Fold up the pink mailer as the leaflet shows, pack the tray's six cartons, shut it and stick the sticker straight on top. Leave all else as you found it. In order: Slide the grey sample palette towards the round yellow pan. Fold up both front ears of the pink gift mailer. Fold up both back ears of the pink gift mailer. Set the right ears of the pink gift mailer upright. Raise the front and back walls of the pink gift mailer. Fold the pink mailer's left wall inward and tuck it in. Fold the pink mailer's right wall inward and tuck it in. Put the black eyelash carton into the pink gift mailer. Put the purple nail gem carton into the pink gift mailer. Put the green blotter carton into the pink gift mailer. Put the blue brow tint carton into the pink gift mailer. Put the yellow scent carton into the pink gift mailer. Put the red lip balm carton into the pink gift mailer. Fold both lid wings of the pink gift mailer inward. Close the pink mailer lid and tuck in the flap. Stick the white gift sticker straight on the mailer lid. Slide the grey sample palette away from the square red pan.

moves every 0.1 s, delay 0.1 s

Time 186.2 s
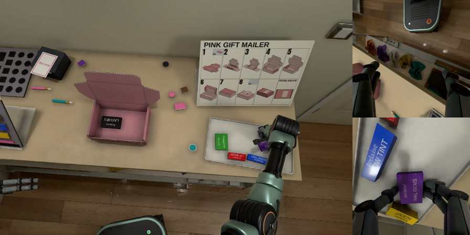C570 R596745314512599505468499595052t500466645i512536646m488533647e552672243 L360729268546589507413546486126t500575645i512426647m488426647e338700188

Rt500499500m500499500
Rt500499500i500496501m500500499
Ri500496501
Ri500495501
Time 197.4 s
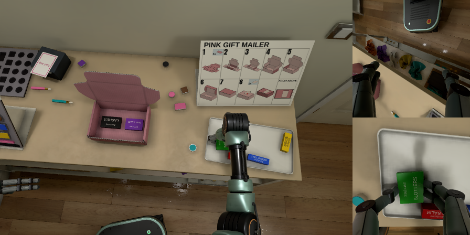C570 R549744315500600500600500496047t500467645i512531646m488531646e545685235 L360729268546589507412546486126t500575645i512426647m488426647e338700188

R478449502504489502500
R460462504508480504500
R448478507510475504500
R442488511512473504500
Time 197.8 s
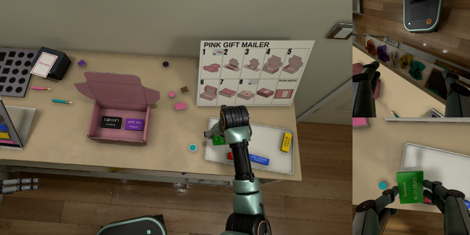C570 R540726316497600506599502512047t500467645i512531646m488531646e550680235 L360729268546589507412546486126t500575645i512426647m488426647e338700188

R440493512512473504500
R439493512511475503500
R439494512509478502500
R437496513508479501500
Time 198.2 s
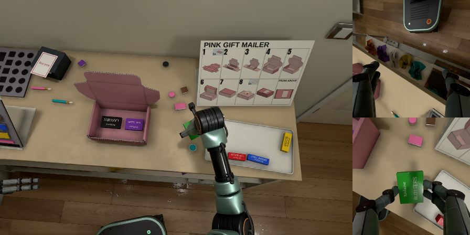C570 R515722322488597520587501549047t500467645i512531646m488531646e539689236 L360729268546589507412546486126t500575645i512426647m488426647e338700188

R438497512507480499500
R437497510504481497500
R435497510502482495500
R434498511500482494500
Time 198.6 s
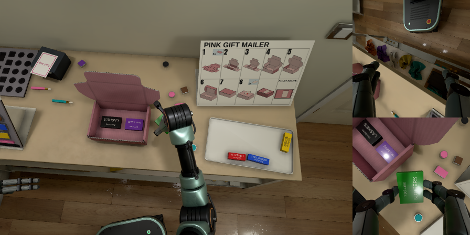C570 R488721327482595524568495573047t500467645i512531646m488531646e514698243 L360729268546589507412546486126t500575645i512426647m488426647e338700188

R436499510497481493500
R436499509496480491500
R436500509494480490500
R437502508493480490500
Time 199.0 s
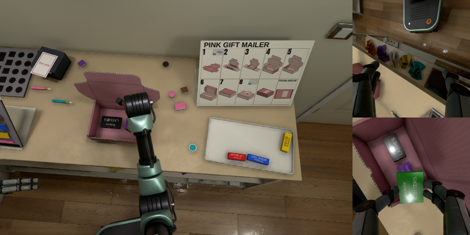C570 R461721332486598516545492589047t500467645i512531646m488531646e482695251 L360729268546589507412546486126t500575645i512426647m488426647e338700188

R446502505493481491500
R455502503494483493500
R464502503495486495500
R479501501497492497500
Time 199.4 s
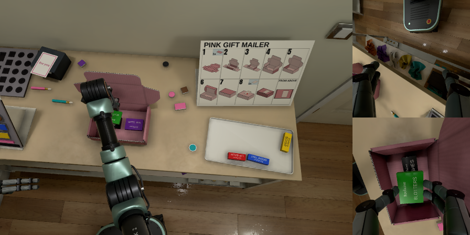C570 R437722335497600503517498599047t500467645i512531646m488531646e463680260 L360729268546589507413547486126t500575645i512426647m488426647e338700188

hold
hold
hold
hold
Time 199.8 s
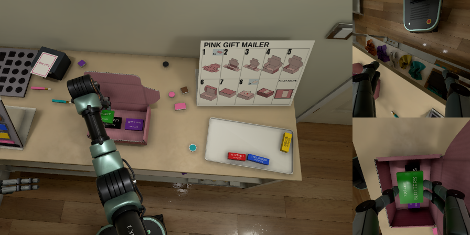C570 R431723336500600500510500600047t500467645i512531646m488531646e460674263 L360729268546588507413547486126t500575645i512426647m488426647e338700188

hold
R502499499
R503499499
hold
hold
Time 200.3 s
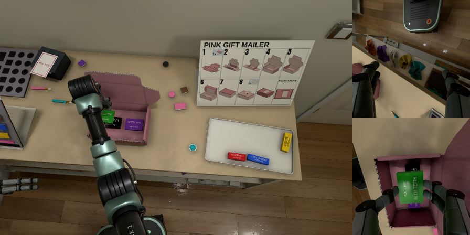C570 R431723336500600500510500600047t500467645i512531646m488531646e461675262 L360729268546588507413547486126t500575645i512426647m488426647e338700188

hold
R500518499
R500535499
R500539499
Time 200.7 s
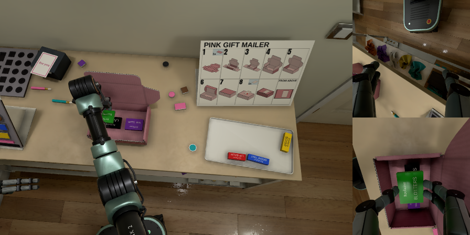C570 R431725336500600500510500600047t500467645i512531646m488531646e461675262 L360729268546588507413547486126t500575645i512426647m488426647e338700188

R500530500
R501523499
R502514499
R502506499
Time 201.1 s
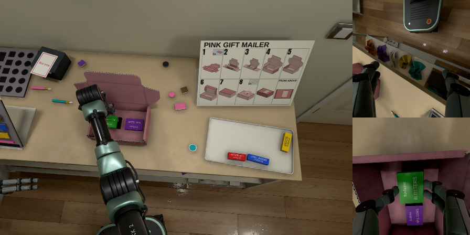C570 R431740336500600500510500600047t500467645i512531646m488531646e462675263 L360729268546589507413547486126t500575645i512426647m488426647e338700188

hold
R501499499
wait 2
Rt500508499i500493499m500494499
Rt500503500i500498500m500498500
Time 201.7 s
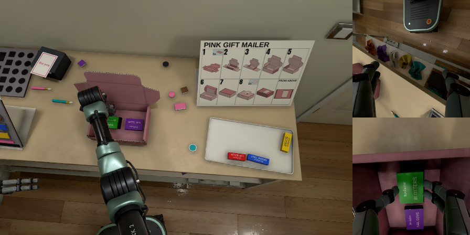C570 R431742336500600500510500600047t500467645i512531646m488531646e462675263 L360729268546588507413547486126t500575645i512426647m488426647e338700188

Rt500499500i500501500m500501500
Rt500498500i500502500m500502500
Rt500497500i500503500m500503500
Rt500496500i500504500m500504500
Rt500491500i500510500m500509500
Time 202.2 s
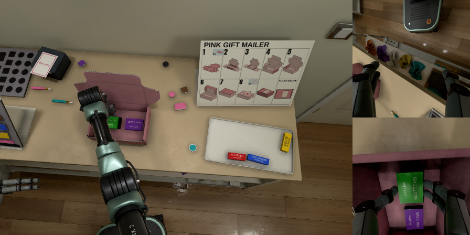C570 R431742336500600500510500600052t500464646i512533647m488533646e462675263 L360729268546588507413547486126t500575645i512426647m488426647e338700188

Rt500493500m500509500
hold
hold
R501495499
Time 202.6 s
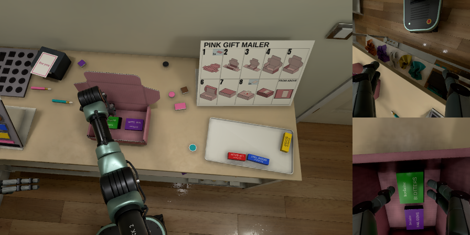C570 R431742336500600500510500600068t500457646i512542647m488542646e462675263 L360729268546588507413547486126t500575645i512426647m488426647e338700188

R500476499
R501458499
R512455499502500502500
R524463497504501504500
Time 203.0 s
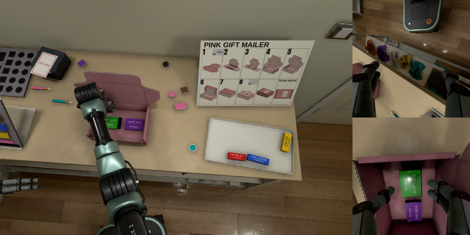C570 R431733337500600500510500600069t500456646i512543647m488543646e461675263 L360729268546588507413547486126t500575645i512426647m488426647e338700188

R537476495505502507500
R549487493506503509500
R557496491507503510500
R561498490507503509500
